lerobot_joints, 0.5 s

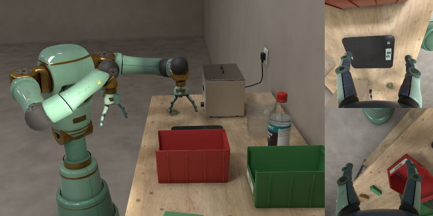R joints 83 19 -63 105 86 -115 -8, 357 -13 1095, 0 0 -100, 0 100 0, 83, tips 0 -50 96, 0 49 97. L joints 76 58 -59 101 81 -106 76, 410 258 1060, 5 2 -100, -79 -61 -6, 83, tips 0 50 96, 0 -49 97. Torso joints 430. Camera 1273 -592 1562, -70 61 -38, 67 74 -5
{"right_j1.pos": 83.3, "right_j2.pos": 19.4, "right_j3.pos": -62.8, "right_j4.pos": 104.5, "right_j5.pos": 86.4, "right_j6.pos": -115.4, "right_j7.pos": -7.9, "right_grip.pos": 100, "right_thumb_x.pos": 0.0, "right_thumb_y.pos": -49.5, "right_thumb_z.pos": 96.5, "right_index_x.pos": 0.0, "right_index_y.pos": 49.0, "right_index_z.pos": 96.9, "left_j1.pos": 75.8, "left_j2.pos": 57.7, "left_j3.pos": -58.8, "left_j4.pos": 100.6, "left_j5.pos": 80.5, "left_j6.pos": -106.0, "left_j7.pos": 76.1, "left_grip.pos": 100, "left_thumb_x.pos": 0.0, "left_thumb_y.pos": 49.6, "left_thumb_z.pos": 96.4, "left_index_x.pos": 0.0, "left_index_y.pos": -49.3, "left_index_z.pos": 96.7, "t1.pos": 430.1}

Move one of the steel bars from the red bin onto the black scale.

{"right_j1.pos": 83.3, "right_j2.pos": 19.3, "right_j3.pos": -62.8, "right_j4.pos": 104.6, "right_j5.pos": 86.4, "right_j6.pos": -115.4, "right_j7.pos": -7.9, "right_grip.pos": 100, "right_thumb_x.pos": 0.0, "right_thumb_y.pos": -49.5, "right_thumb_z.pos": 96.5, "right_index_x.pos": 0.0, "right_index_y.pos": 49.0, "right_index_z.pos": 96.9, "left_j1.pos": 80.6, "left_j2.pos": 44.6, "left_j3.pos": -63.9, "left_j4.pos": 88.7, "left_j5.pos": 75.0, "left_j6.pos": -103.4, "left_j7.pos": 41.8, "left_grip.pos": 85, "left_thumb_x.pos": 0.0, "left_thumb_y.pos": 40.6, "left_thumb_z.pos": 98.4, "left_index_x.pos": 0.0, "left_index_y.pos": -36.9, "left_index_z.pos": 99.4, "t1.pos": 430.0}
